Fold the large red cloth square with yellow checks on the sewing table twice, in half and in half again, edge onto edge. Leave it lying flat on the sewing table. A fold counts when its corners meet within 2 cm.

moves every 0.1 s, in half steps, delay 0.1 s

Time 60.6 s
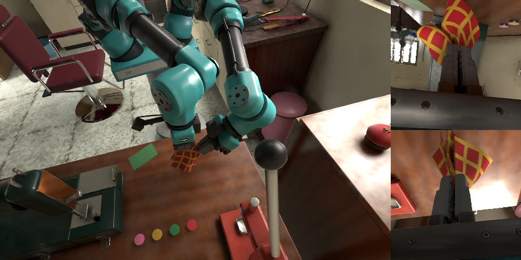C551 R480611325491600498476500597004 L491621328422559481524500403003

hold
hold
hold
hold
R503500494494500489500 L508498491496500489500
R508502487488498477500 L515494483490498478500
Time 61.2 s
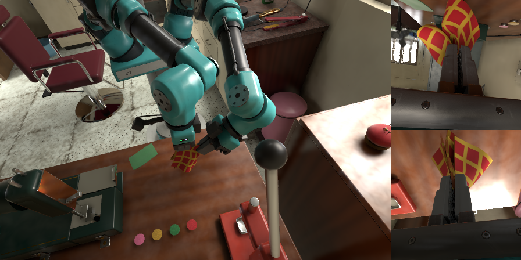C551 R480611324494600496476502597004 L492621328423561480524498403003

R512506478485498469500 L519494473485498471500
R515512472486496467500 L524498468484496466500
R517516464484494465500 L523502462484494465500
R520520461482494464500 L526506458482494464500
R520526459482494464500 L524510458482492466500
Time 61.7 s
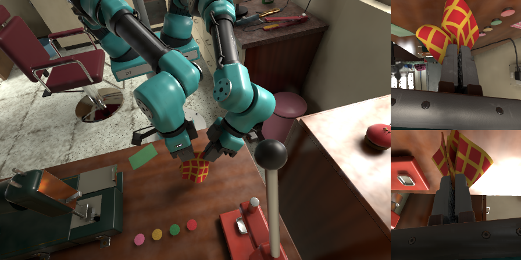C551 R484615316524595483477523594004 L498621319445577468523477405003

R520528459482492464500 L524512460482490466500
R519528463482490464500 L521512465482490466500
R518524469484488466500 L518510471482488466500
R513518476485490471500 L512506480485488471500
R509510483486492477500 L508502487486490477500
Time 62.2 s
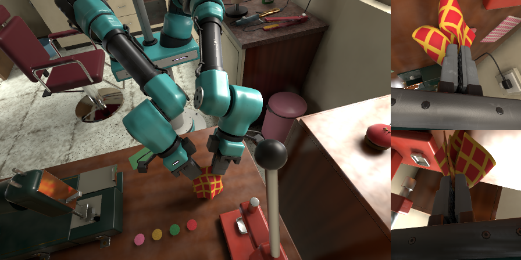C551 R489622307553580473479544587004 L504623310473583452522456413003

R505504493492494486500 L505500495490494486500
hold
R500500500498500498500
L498500500
hold
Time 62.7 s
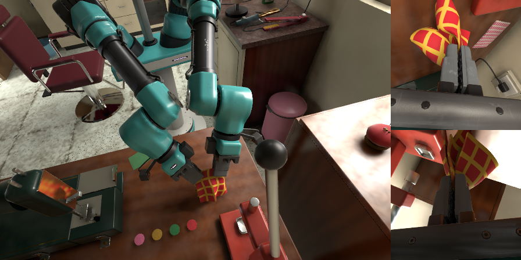C551 R489622306559575471479549585004 L504623310480583448521451415003

hold
hold
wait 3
R501508504 L499508504
R498516510 L496516509
R497524516 L495524515
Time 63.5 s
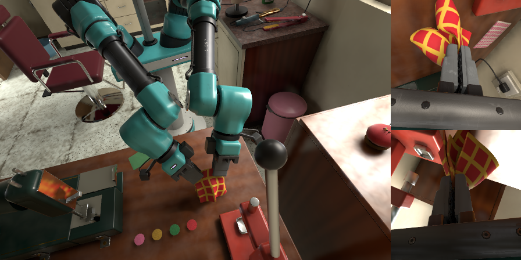C551 R489624307559576471479549585004 L504625311480583448521451415003

R496528522 L494530521
R495530528502500500500 L493530527502500500500
R492524533 L490524533
R490520541502500500500 L488520541502500500500
R489518547 L489518547
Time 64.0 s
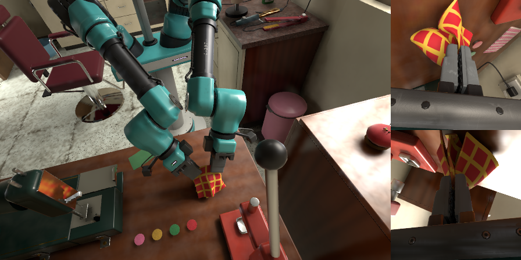C551 R487631315558576472480548586004 L502632319480583448521452415003

R489516547504498501500 L489516547504500501500
R490512545506498501500 L488512544506500501500
R491510537 L489512537506500501500
R493506529504500501500 L493508527
R497506516 L497506514
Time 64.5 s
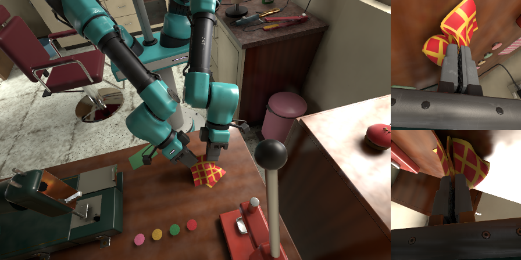C551 R484634325558577475479544587004 L499635329479585451522456413003

L499502504502500500500
L500500500
hold
R500498500500500502500 L500498500500502502500
R496484501504504509500 L496490499504504509500
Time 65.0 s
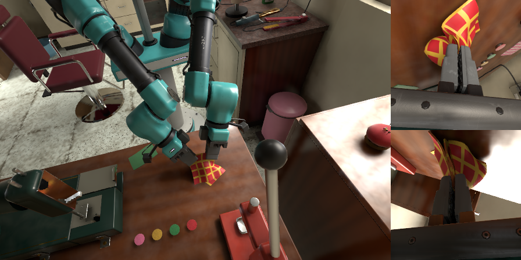C551 R484634326557578475478544587004 L499635330478585452521456413003

R493470503509508518500 L492478499509506518500
R489454504511508527500 L488466500511508527500
R484444507513510531500 L483460503514510533500
R482440509514510533500 L479454504514510533500
R480440508514508533500 L477456506514510533500
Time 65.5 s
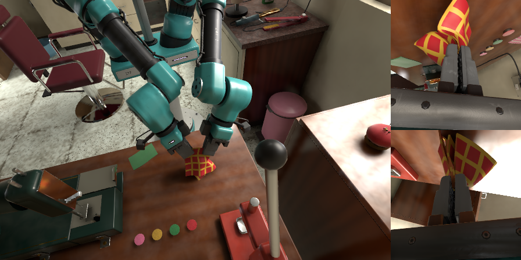C551 R481622327536591481477529593004 L496626331456582464523471407003

R480444508514506535500 L474460509516508535500
R480454510516506535500 L474468509516506535500
R480464510516506535500 L473478511516504535500
R482474509514504535500 L473486511514504535500
R486484508514502533500 L478494510512502533500
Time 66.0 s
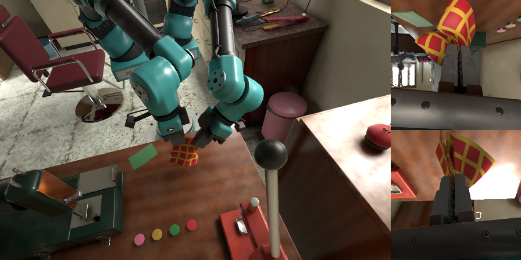C551 R476610330504600492477509597004 L488619333430567477524492403003

R491490504511500527500 L484500507511502527513
R495496503507500516500 L491502504507500518500
L498502502502500509527
L504502503
L504500501499500504521
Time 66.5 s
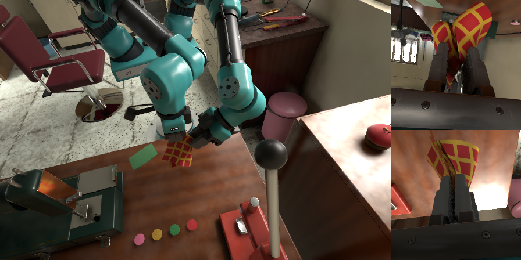C551 R475609331492600498477500597004 L486619334421558481524500403029

L506496501497500516500
L508496501493500527508
L510496502492500533500
L506494501491500535504
L504494501491500537500
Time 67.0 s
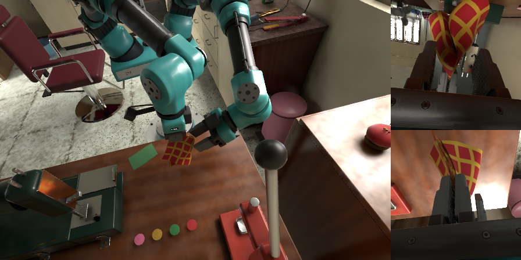C551 R474609331492600498477500597004 L488617335410537478524500403050

L504492503492500533500
L504496501496500522500
hold
hold
hold
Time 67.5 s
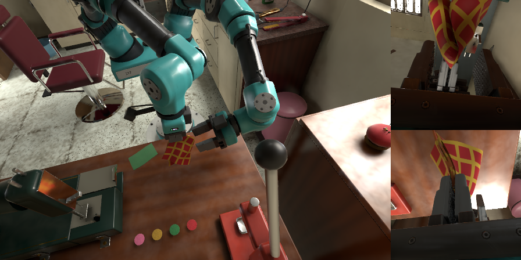C551 R475609331492600498477500597004 L489616335405521477524500403050

hold
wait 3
L498506502500500502497
L496512501497500504496
L494516499499500504500
L492514499499500504490
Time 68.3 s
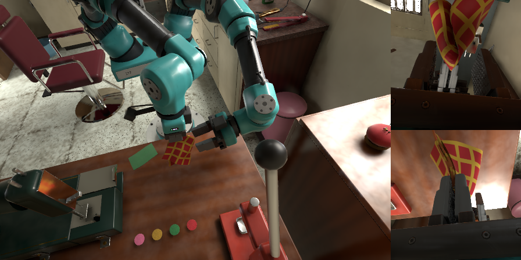C551 R475609331492600498477500597004 L488618335405519477524500403046

L494510499
L498506500500500502488
L498502500
L498502500500500500485
hold
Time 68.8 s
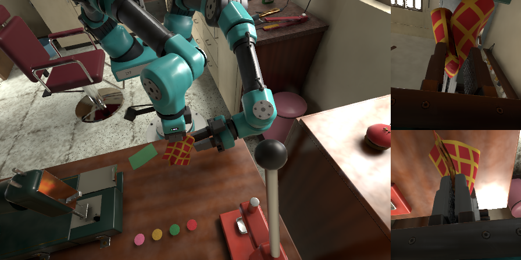C551 R475609331492600498477500597004 L487620335404517477524500403021

L498502500
L498500500500500500494
L498500500500500500494
L498500500500500500495
hold
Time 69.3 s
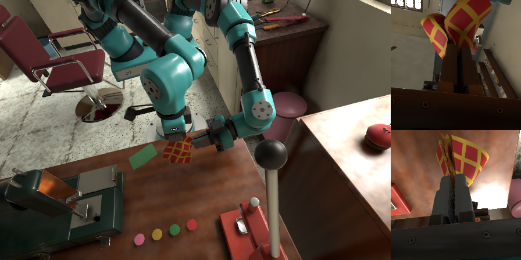C551 R475609331492600498477500597004 L486620335404518477524500403003

hold
hold
hold
hold
hold
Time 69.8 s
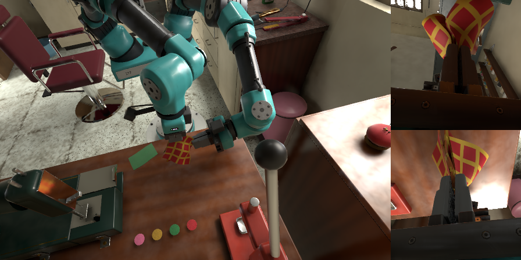C551 R474609331492600498477500597004 L486620335404518477524500403002

hold
hold
hold
R501500496499500496500 L505498495498500489500
R503502493496500489500 L512496490496500479500
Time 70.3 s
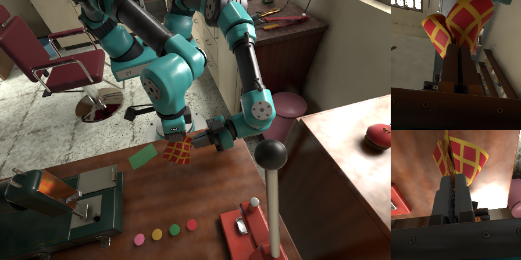C551 R475609331492600497477501597004 L486620335404518477524500403002

R507502487493500484500 L517494485495498471500
R509502483491498482500 L520494479496496469500
R512504478489498482500 L521496475494498466500
R513508474491498482500 L524500472494496466500
R516512470492498480500 L524500470494494464500
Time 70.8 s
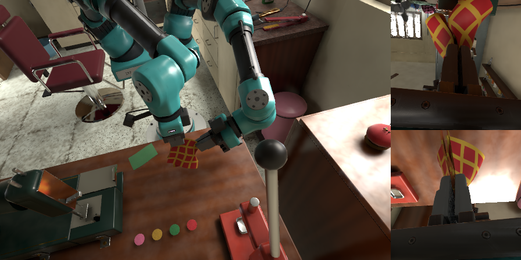C551 R477610326507599490476512596004 L491619329413542474523488403002

R516512468490498480500 L524500468494494464500
R516514466489496482500 L525502464494494466500
R517516464489496482500 L525506464494494466500
R517518463491496482500 L523508464494492466500
R517520464491496482500 L523508466494490466500
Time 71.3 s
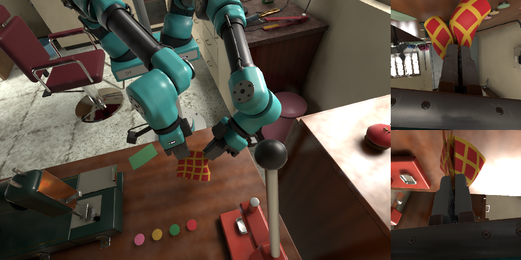C551 R481614317524595481477524594004 L498620321432565467523476406002

R516522466490496480500 L522508468494488466500
R516520468489496482500 L520508471494488466500
R514518470489494482500 L519508473494488466500
R513516472489494482500 L517504477492488468500
R511514476489494482500 L514502480492488468500
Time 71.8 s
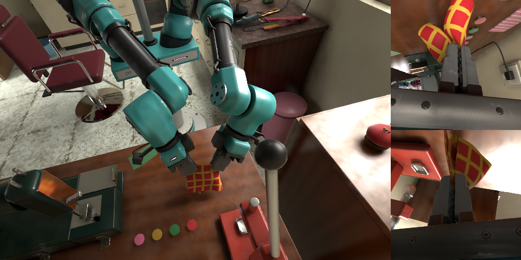C551 R485619308541587474478537590004 L504622312458580457522464410002

R512512482491494484500 L515500486494488468500
R507508485491494484500 L510496490495488471500
R504504491492494486500 L507494495494488477500
R501504496 L502498498496492487500
hold
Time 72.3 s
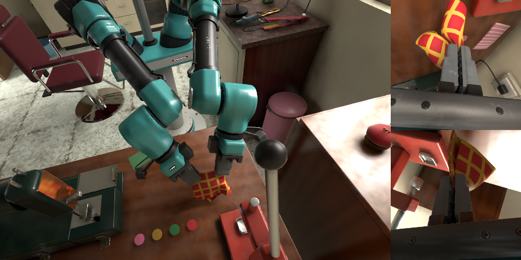C551 R488622304554579471479546586004 L506621310483585450521454414002

L502500500500500498500
hold
hold
hold
R497510504 L500510502
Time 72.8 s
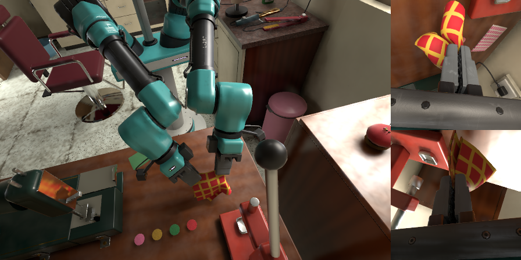C551 R488622304554579471479546586004 L506621310484585450521453414002

R497522506 L499522506
R494532511 L496532509
R491532517 L493532515
R483528523 L485530524
R478522530 L480522531
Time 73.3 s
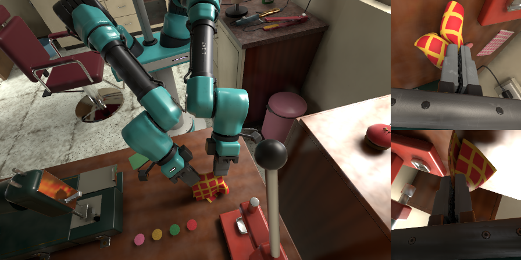C551 R486629308554579471479547586004 L504629314484585450521453414002

R473514538 L475514536
R468508541502500500500 L472508540
R466506542 L468506543502498500500
R466506542 L470506543504498501500
R470504543504500503500 L472504542504500501500
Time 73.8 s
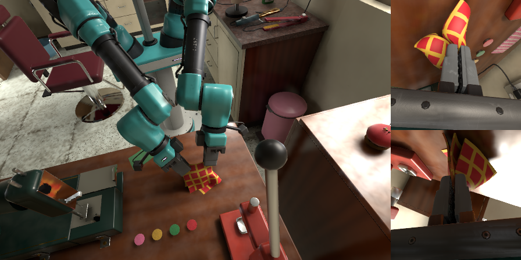C551 R478632319554579471479546586004 L496631324484586451522454414002

R472502540506500503500 L475502538504500501500
R480502531 L482502529
R488502522504500501500 L490502521502500500500
R493502513 L496502511
hold
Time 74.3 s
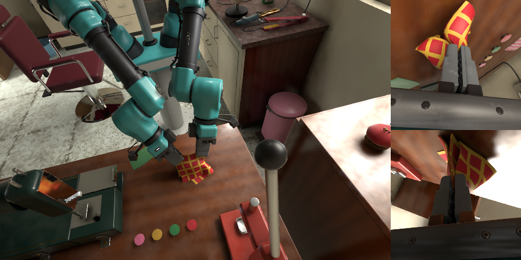C551 R473632326553580474479543588004 L492632332483586453522456413002

hold
hold
hold
R499502508 L501502506502498498500
R495504517502498500500 L499504516
R491508527504498503500 L495508526504500501500
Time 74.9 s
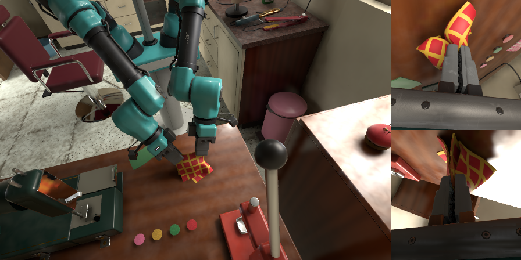C551 R473633328554581474479542588004 L491633334483587454522458412002

R489514535506500503500 L494514533506500501500
R488520541508500501500 L493520539508500501500
R488524543510500502500 L490524541508500501500
R488528541509500504500 L491528539510498502500
R489530539509500504500 L493530537510498502500
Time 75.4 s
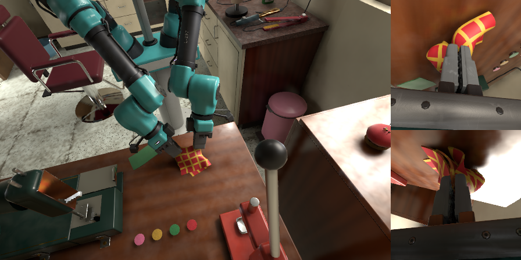C551 R470638338552583480478536591004 L489638344482590460522464409002

R489528535507500503500 L494528533508500501500
R490524531507500503500 L494524531508500501500
R491520529508500501500 L495518528506500501500
R491512527506500501500 L495512526506500501500
R494506519 L497506518
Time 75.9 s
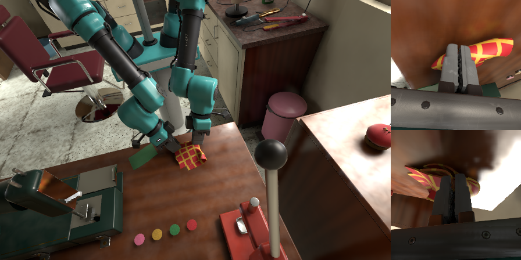C551 R468644346551585485478530593004 L487643352480592465523470407002

R495506513 L498504512
hold
hold
hold
R497504504502500502511
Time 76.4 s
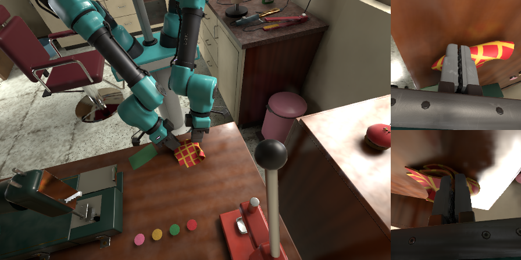C551 R468644348551585485478530593004 L487643353480592466523470407002

R497502504502500502512
hold
R500496500 L500502502
hold
R500494502
